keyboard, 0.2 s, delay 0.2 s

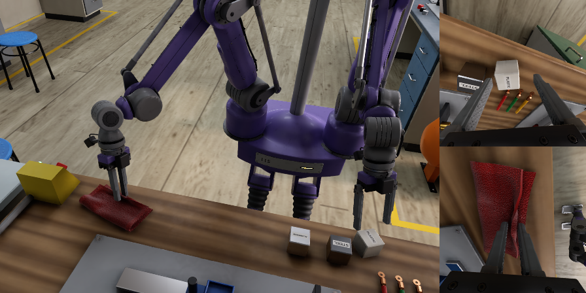R -266 707 659, 5 97 -25, 53 19 83, 18. L 404 662 538, 8 94 -33, 97 0 24, 74. Camera 738, 2 62 78, 100 -3 0

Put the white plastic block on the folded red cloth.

R> a20 r25 w26 z5 L> a1
